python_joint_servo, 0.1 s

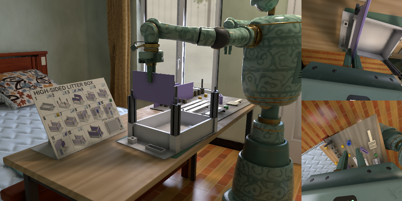R joints 111 46 -97 98 -115 113 -75, 481 -234 1133, 0 0 -100, -100 0 0, 24. L joints 104 106 -87 55 123 -121 -1, 146 794 1077, 0 0 -100, 16 -99 0, 5. Torso joints 379. Base. Camera -746 1544 1265, 75 -62 -23, -64 -77 0
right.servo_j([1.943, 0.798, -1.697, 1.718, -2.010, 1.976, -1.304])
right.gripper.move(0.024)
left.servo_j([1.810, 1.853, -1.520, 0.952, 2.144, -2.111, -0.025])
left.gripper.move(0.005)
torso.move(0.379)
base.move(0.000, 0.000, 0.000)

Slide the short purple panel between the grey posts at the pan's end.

left.servo_j([1.811, 1.854, -1.539, 0.956, 2.143, -2.087, -0.033])
left.gripper.move(0.000)
